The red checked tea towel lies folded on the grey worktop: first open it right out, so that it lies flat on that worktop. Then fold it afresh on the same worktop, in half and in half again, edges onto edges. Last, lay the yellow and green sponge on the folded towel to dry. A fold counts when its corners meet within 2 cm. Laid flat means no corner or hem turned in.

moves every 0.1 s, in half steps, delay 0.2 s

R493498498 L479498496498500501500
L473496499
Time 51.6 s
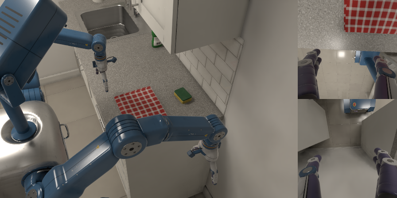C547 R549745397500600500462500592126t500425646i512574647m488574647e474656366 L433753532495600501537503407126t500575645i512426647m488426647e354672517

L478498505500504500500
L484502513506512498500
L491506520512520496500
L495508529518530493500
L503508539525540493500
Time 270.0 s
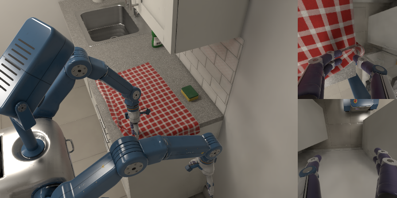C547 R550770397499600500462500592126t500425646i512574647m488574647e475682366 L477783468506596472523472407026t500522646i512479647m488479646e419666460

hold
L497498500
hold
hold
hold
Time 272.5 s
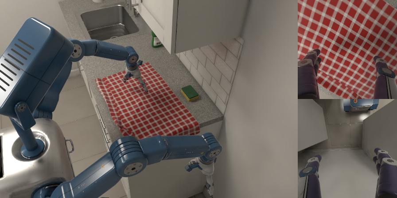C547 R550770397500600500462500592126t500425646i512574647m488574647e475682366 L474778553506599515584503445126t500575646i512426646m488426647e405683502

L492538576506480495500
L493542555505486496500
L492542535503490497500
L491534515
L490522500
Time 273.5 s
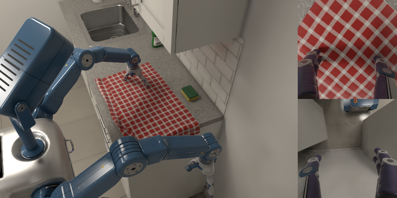C547 R550770397500600500462500592126t500425646i512574647m488574647e475682366 L474792571507598521591502458126t500575646i512426646m488426647e412699508

L491498518507500499500
L492500525509500498500
L491500528509502498500t500499500
L492498532510502497500
L493498536512502496500
L492498538512502496500
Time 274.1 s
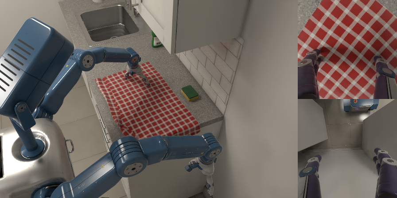C547 R550770397500600500462500592126t500425646i512574647m488574647e475682366 L475792577509596526590503457126t500576645i512426646m488426647e412702509

L492498538513504497500
L492498538513502497500
L492500535512502496500t500498501
L491498530512502496500
L490498529512502496500
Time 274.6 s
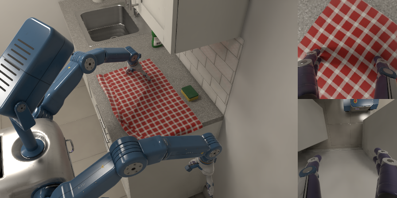C547 R550770397500600500462500592126t500425646i512574647m488574647e475682366 L476792587514593534589503454126t500576645i512426646m488426647e413707510

L488498523510502497500
L488498517509500498500
L487498506
hold
L484498493m500501500
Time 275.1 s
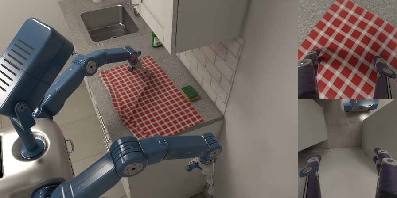C547 R550770397500600500462500592126t500425646i512574647m488574647e475682366 L477792595518590541588504452126t500575645i512426646m488425646e414712511

hold
L484498493501500502500
L480498498502502499500
L477498503503504497500t500498501
L475498507503506497500
L473498509504506499500m500501501
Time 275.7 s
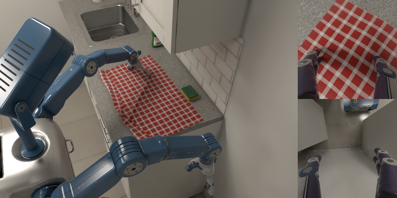C547 R550770397499600500462500592126t500425646i512574647m488574647e475682366 L477792596520589541587503450126t500575646i512426646m488426646e412711512

L473500509504506499500
L477500506504506499500
L480500501t500499500
L483500495502500499500
L484500493
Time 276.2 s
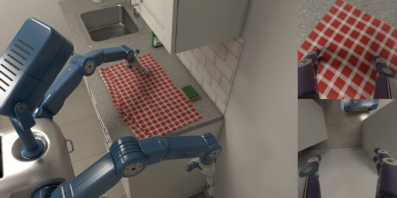C547 R550770397500600500462500592126t500425646i512574647m488574647e475682366 L475792600524587542583504445126t500575646i512426646m488426647e410712513

hold
hold
L483478485497502503500t500495500i500506500m500507500
L481456477495506507500t500488500i500512500m500513500
L478448466493512511500t500489500i500512500
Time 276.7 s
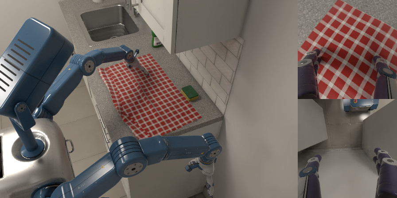C547 R550770397499600500462500592126t500425646i512574647m488574647e475682366 L474791600524588542583504444126t500573646i512427647m488427647e410711513

L475452453493518513500t500490500i500511500m500510500
L476462448493522516500t500493500i500511500m500511500
L476472448493524516500t500495500i500511500m500511500
L479478448492528519500t500495500i500510500m500510500
L480480447494530518500t500494500i500504500m500504500
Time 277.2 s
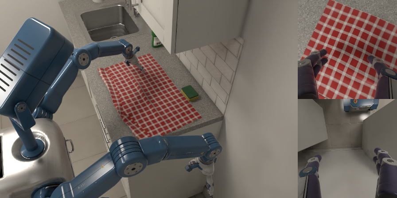C547 R550770397499600500462500592126t500425646i512574647m488574647e475682366 L472781590521592532571509430095t500558646i512446647m488446647e405700512

L483482444494532518500t500493500i500503500m500503500
L482482443494532515500t500501500i500503500m500503500
L481484441494534515500t500494501i500509500m500509500
L481486441494536515500t500497500i500501500m500501500
L483490441494536515500t500494500i500503500m500503500
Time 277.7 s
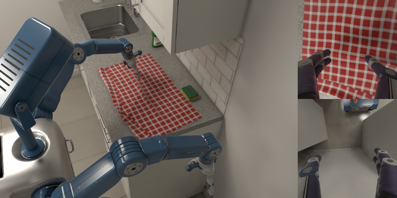C547 R550770397499600500462500592126t500425646i512574647m488574647e475682366 L471777576516596522546513412083t500553646i512453647m488453647e401691510

L485490440494538515500t500499499i500496500m500496500
L485492440494538515500
L485492440496538514500
L485494443494536512500
L484496441494536512500
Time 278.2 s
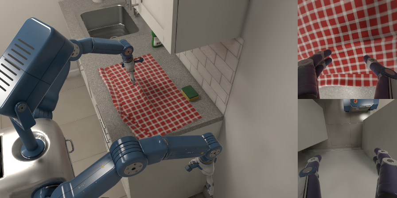C547 R550770397499600500462500592126t500425646i512574647m488574647e475682366 L469775561510599514511513402080t500549646i512452647m488452647e399685507

L485496440493536511500
L488496440495534509500
L488498440495534509500
L487498439495534509500
L487498439493536508500
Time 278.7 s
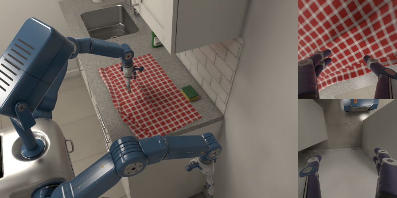C547 R550770397499600500462500592126t500425646i512574647m488574647e475682366 L468775546504600508478509403080t500549646i512452647m488452647e398679503

L488498440493536508500
L488498440493536508500
L488500438493536508500
L488500438494534505500
L488500438494534505500
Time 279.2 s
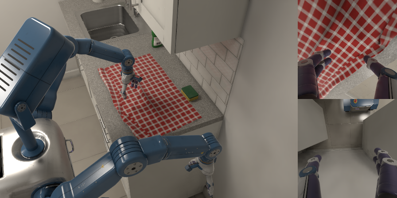C547 R550770397500600500462500592126t500425646i512574647m488574647e475682366 L466775530499600502447501415080t500549646i512452647m488452647e399674497

L488500435494536505500
L488502438494536505500
L490500449494530505500
L491502463495522504500
L494500479
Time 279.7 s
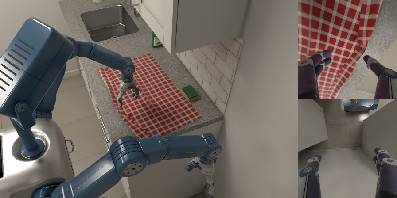C547 R550770397500600500462500592126t500425646i512574647m488574647e475682366 L465776515495600499424495435080t500549646i512452647m488452647e402669490

hold
L493498501
hold
L494498499500500500500t500494500i500506500m500505500
L503502487t500487500i500512500m500511500
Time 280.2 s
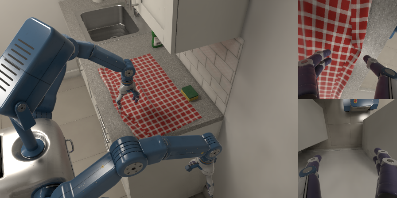C547 R550770397500600500462500592126t500425646i512574647m488574647e475682366 L465777512494600498421494439080t500549646i512452647m488452647e403669488

L513506474500500497500m500511500
L526512459502502496500i500512500m500512500
L535514448502502496500t500489500i500512500m500512500
L540518442502502496500t500488500i500512500m500512500
L542518440501502494500t500488500i500512500m500513500
